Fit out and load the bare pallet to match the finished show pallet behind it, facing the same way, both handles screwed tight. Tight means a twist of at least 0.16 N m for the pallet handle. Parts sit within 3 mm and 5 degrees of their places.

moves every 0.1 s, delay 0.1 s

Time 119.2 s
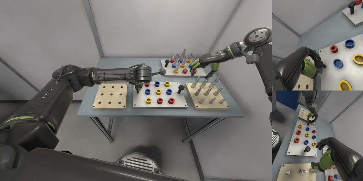C551 R584595348499600500407499536055t515512624i523582625m506582625r490540566l479539560e613574275 L505620352500600502531502405027t515474624i525433626m506432625r490457556l478458551e436574320

R476519502500483500500
R480528502500483500500
R485533501500483500500
R489533500501484500500e486506510
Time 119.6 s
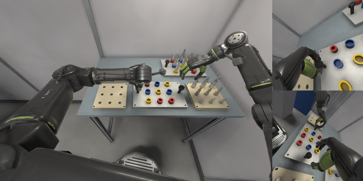C551 R575605350499600499400499510055t515512624i523582625m506582625r490540566l479539560e606577281 L505620352500600502531502405027t515474624i525433626m506432625r490457556l478458551e436574319

R493526499501488500500
R496517499500492500500
R498509499500496500500
hold
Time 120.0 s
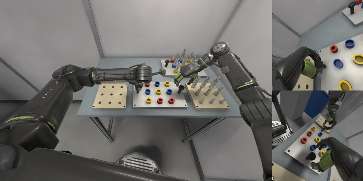C551 R573615350499600499400499493055t515512624i523582625m506582625r490540566l479539560e603579283 L505620352500600502531502405027t515474624i525433626m506432625r490457556l478458551e436574319

hold
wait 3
R500499498
hold
hold
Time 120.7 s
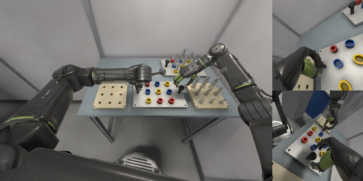C551 R573616350499600500400499493055t515512624i523582625m506582625r490540566l479539560e603579283 L505620352500600502531502405027t515474624i525433626m506432625r490457556l478458551e436574319

R499498498
hold
R499499498t500506500i500495500m500496500 L498498498500501500500t498487497i498510497m500508497
R499503498 L498498498500506500500t498485496i498511497m500509497
R499508498500500499500i500495500m500496500 L498499498500514500500
R499510498t500504500i500495500m500496500 L498499499500531500500
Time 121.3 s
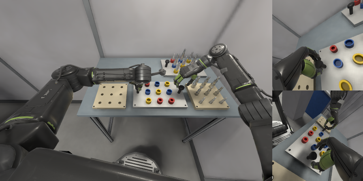C551 R573617350499600500400499493046t515517624i523578625m506578625r490540566l479539560e603580283 L505620352500600502524502403026t515474624i524433626m506432625r490457556l478458551e433574319

R498509498t500503500i500495500m500496500 L498499499500547500500e459489491
R498506498t500503500i500495500m500496500 L497499499500555500500t500484496
R499503499t500503500i500495500m500496500 L498499499500555500500
Rt500503500i500495500m500496500 L498499499500549500500e474479492
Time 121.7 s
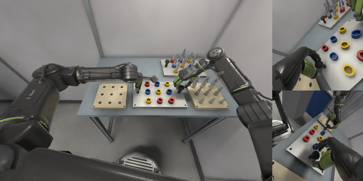C551 R573621350499600500400499493038t515520624i523572625m506574625r490540566l479539560e603581283 L505621352499600501457500410026t514474624i524434626m506433625r490457556l478458551e417570315

R499499499t500504500i500495500m500496500 L498499499500543499500e486465498
Ri500495500m500496500 L498499500500539499500e496468501
Rt500499500i500495500m500496500 L498499500500535499500
R500499499500501500500i500499500m500496501 L499499501500534499500
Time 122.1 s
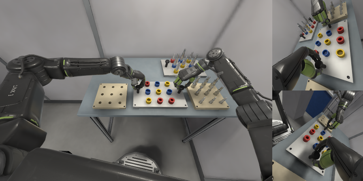C551 R573622350499600500400499493031t515523624i523567626m506569625r490540566l479539560e603581283 L505621352499600501412500452026t514474624i524434626m506433625r490457556l478458551e414559315

R499499499500502500500m500496500 L499499501500534500500
R500499499500502500500m500495500 L499499500500537500500
R500499499500502500500t501504499i500497499m500499499 L500498500500541499500
R500499499500502500500t501510498i500493498m500496498r500500498l500500498 L500499500500545499500
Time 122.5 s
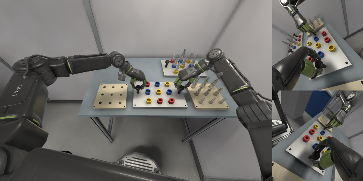C551 R573622350499600499400499496030t515521624i524567626m506566626r490540566l479539560e603582282 L505621352499600500401499511026t514475624i524434626m506433625r490457556l478458551e420565317

R500499499500504500500t501516497i499491498m500494497r500500497l501500497 L500499500500549500500e542506513
R500499499500512500500t501513498 L501499500500554500500
R501499499500531500500i499493499r500500497l501501497 L501499500500556500500
R502499499500547500500i499493498r500500497 L501498499499552500500
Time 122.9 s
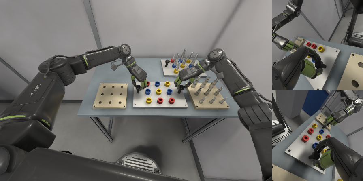C551 R573621350500600499402500519027t514523624i524565626m506565625r490540563l479539557e608584277 L505620352499600500437499577026t515475624i524434626m506433625r490457556l478458551e441566322

R502499499500552500500t502514497m500493498l500500498 L502498499499539500500
R501500498500551500500t502515496i498491497m500492497r500500497l500500498 L502498499500527500500e535493499
R501500498501550500500t503517496i498489497m500491497l500500498 L501498498500515500500
R501500498501549500500r500501497l500501498e505509485
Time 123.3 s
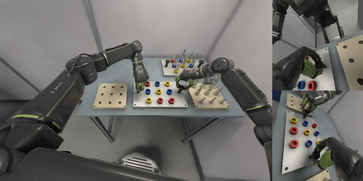C551 R573621350499600499435500576027t514524624i524566626m506566625r490540560l479540554e616589264 L505620352499600500473500596026t515475624i524434626m506433625r490457556l478458551e455564322

R500500497500550499500l500501498
R500500497499552499500m499490496r500501498l500501498
R500500497499553500500
R500500497500554499500
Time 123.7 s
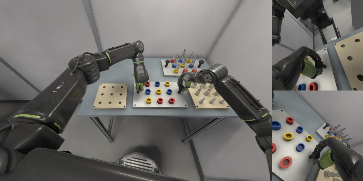C551 R574621350499600500504500600027t515525624i524566626m506566625r490541557l478541552e613594264 L505620352498600499475500597026t515475624i524434626m506433625r490457556l478458551e455564322

R500500497500549499500t502515496r499501499l500501499
R499500497499538499500
R499500497499523499500
R499500497499510499500r500501499
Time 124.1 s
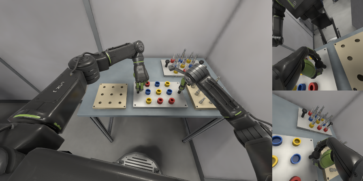C551 R574621349499600501565500576027t515525624i524566626m506566625r490542556l478542551e603597272 L505620352498600499475500597026t515475624i524434626m506433625r490457556l478458551e455564322

hold
hold
R500499499500500500500 L500499498500500500500
hold
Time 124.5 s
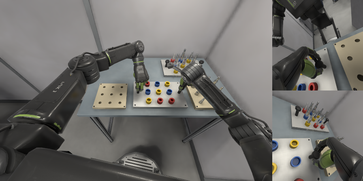C551 R574621350499600502567500574027t515525624i524566626m506566625r490543556l478542551e602597273 L505620352498600500475500597026t515475624i524434626m506433625r490457556l478458551e455564322

hold
hold
R500499499500500500500 L499499498
Rt501516496m500492497
hold
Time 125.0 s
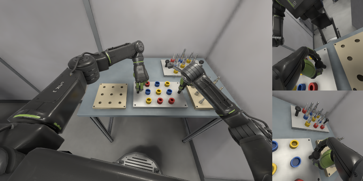C551 R574621350498600502567500574027t515524624i524565626m506565625r490543556l478542551e602597273 L505620352498600500475500597026t514475624i524434626m506433625r490457556l478458551e455564322

hold
R499499498499498499500t501515496i498490497m500493498 L501498499500498500500t500485496i498509497m500507497
R499499497499492499500t500507499i499496499m500497499 L501498499501493499500t500493499i499504499m500503499
R499500497499473500500t500499500i500501500m500501500 L501499499501474499500t500501500i500499500m500499500
